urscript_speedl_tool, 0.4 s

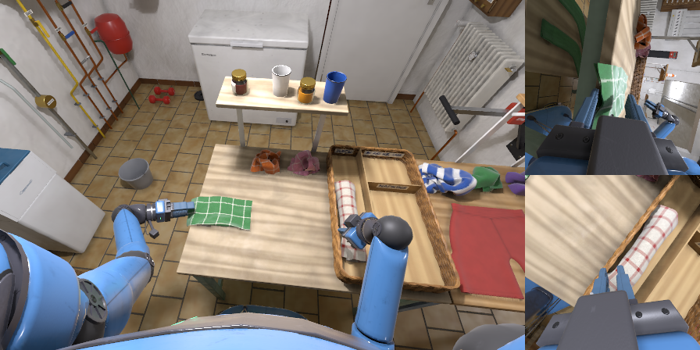R 263 684 283, -10 91 41, 73 -21 65, 18. L -282 802 415, 90 32 29, 34 -94 -4, 50. Base. Head 6 54. Camera 818, 0 81 58, 100 0 0

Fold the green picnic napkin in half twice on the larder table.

speedl(in_tool([0.000, 0.000, 0.000, 0.00, 0.00, 0.00]), a=5) # right
rq_move(206) # right
speedl(in_tool([0.002, 0.008, -0.003, 0.00, 0.00, 0.00]), a=5) # left
rq_move(119) # left
set_base([0.000, 0.000, 0.000])
set_head([0.00, 0.00])
